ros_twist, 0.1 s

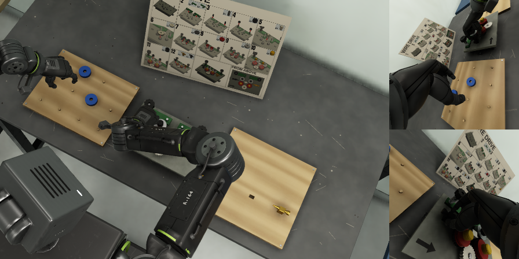R 480 35 67, 8 0 -100, 100 -1 8, 10, tips 13 23 104, 13 55 105, 6 37 55, -8 35 50, -18 34 45. L 449 277 147, 0 0 -100, -71 70 0, 28, tips 12 -12 104, 12 -67 105, 5 -37 62, -8 -34 55, -18 -33 50. Base. Camera 34 -251 1396, 35 10 -93, 46 -89 8

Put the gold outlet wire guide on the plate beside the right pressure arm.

right_twist: {linear: {x: -0.007, y: -0.122, z: 0.106}, angular: {x: 0.00, y: 0.00, z: 0.00}}
right_gripper: {position: 0.013}
right_thumb: {thumb_x: 0.000, thumb_y: 0.000, thumb_z: 0.000}
right_index: {index_x: 0.000, index_y: 0.000, index_z: 0.000}
right_middle: {middle_x: 0.000, middle_y: 0.000, middle_z: 0.000}
right_ring: {ring_x: 0.000, ring_y: 0.000, ring_z: 0.000}
right_little: {little_x: 0.000, little_y: 0.000, little_z: 0.000}
left_twist: {linear: {x: 0.000, y: 0.000, z: 0.000}, angular: {x: 0.00, y: 0.00, z: 0.00}}
left_gripper: {position: 0.028}
left_thumb: {thumb_x: 0.000, thumb_y: 0.000, thumb_z: 0.000}
left_index: {index_x: 0.000, index_y: 0.000, index_z: 0.000}
left_middle: {middle_x: 0.000, middle_y: 0.000, middle_z: 0.000}
left_ring: {ring_x: 0.000, ring_y: 0.000, ring_z: 0.000}
left_little: {little_x: 0.000, little_y: 0.000, little_z: 0.000}
cmd_vel: {linear: {x: 0.000, y: 0.000}, angular: {z: 0.00}}
